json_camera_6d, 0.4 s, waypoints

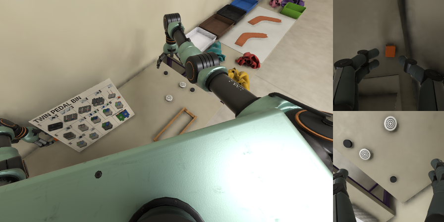R 26 -302 735, 0 53 85, -100 7 -4, 126, tips 0 -84 140, 12 82 142, -12 83 141. L -735 171 701, -1 40 92, -47 -81 35, 35, tips 0 27 145, 12 -25 147, -12 -25 147. Base. Camera 766, 0 -42 -91
{"right": {"position": [0.026, -0.302, 0.735], "rotation": [0.082, 0.848, -0.524, -0.997, 0.069, -0.044], "gripper": 0.126, "thumb": [0.000, -0.084, 0.140], "index": [0.012, 0.082, 0.142], "middle": [-0.012, 0.083, 0.141]}, "left": {"position": [-0.735, 0.171, 0.701], "rotation": [-0.881, 0.430, -0.195, -0.472, -0.810, 0.347], "gripper": 0.035, "thumb": [0.000, 0.027, 0.145], "index": [0.012, -0.025, 0.147], "middle": [-0.012, -0.025, 0.147]}, "base": [0.000, 0.000, 0.000]}

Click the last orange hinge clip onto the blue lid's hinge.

{"right": {"position": [0.026, -0.300, 0.740], "rotation": [0.082, 0.848, -0.524, -0.997, 0.070, -0.043], "gripper": 0.126, "thumb": [0.000, -0.084, 0.141], "index": [0.012, 0.083, 0.141], "middle": [-0.012, 0.083, 0.141]}, "left": {"position": [-0.735, 0.173, 0.706], "rotation": [-0.881, 0.430, -0.195, -0.472, -0.810, 0.347], "gripper": 0.035, "thumb": [0.000, 0.026, 0.145], "index": [0.012, -0.025, 0.147], "middle": [-0.012, -0.026, 0.147]}, "base": [0.000, 0.000, 0.000]}
